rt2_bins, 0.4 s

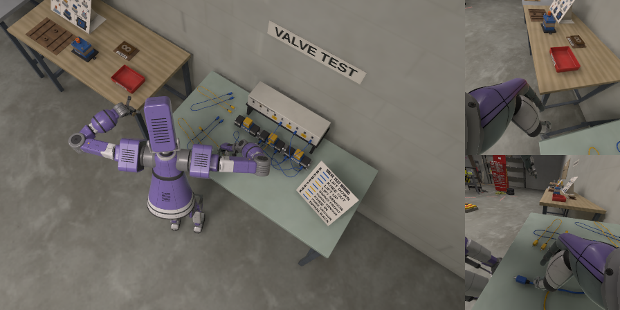R 243 -263 76, -35 27 -90, 64 77 -1, 15, tips 15 26 124, 15 68 125, 7 43 74, -10 40 66. L 420 300 243, 30 -54 -79, -38 -82 42, 13, tips 15 -27 124, 15 -67 125, 7 -43 74, -10 -40 66. Base. Camera -686 -384 2198, 41 2 -91, 11 -99 2

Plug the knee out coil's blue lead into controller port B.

0 124 130 120 130 127 134 217 128 128 128 128 128 128 128 128 128 128 128 128 128 128 128 128 128 128 219 128 128 128 128 128 128 128 128 128 128 128 128 128 128 128
